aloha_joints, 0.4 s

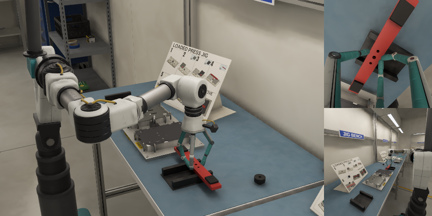R joints 91 91 -85 121 90 -91 -150, 432 -505 891, 1 0 -100, -100 0 -1, 26, tips 0 -30 199, 6 12 195, -5 12 195. Torso joints 291. Base. Camera -158 -1678 1693, 34 85 -40, 92 -39 -3
[1.585, 1.591, -1.483, 2.105, 1.572, -1.580, -2.625, 0.15, 0.000, -0.030, 0.199, 0.006, 0.012, 0.195, -0.005, 0.012, 0.195, 0.291, 0.000, 0.000, 0.000]

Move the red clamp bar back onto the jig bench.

[1.584, 1.590, -1.484, 2.104, 1.571, -1.580, -2.625, 0.18, 0.000, -0.034, 0.199, 0.009, 0.014, 0.195, -0.008, 0.014, 0.195, 0.291, 0.000, 0.000, 0.000]
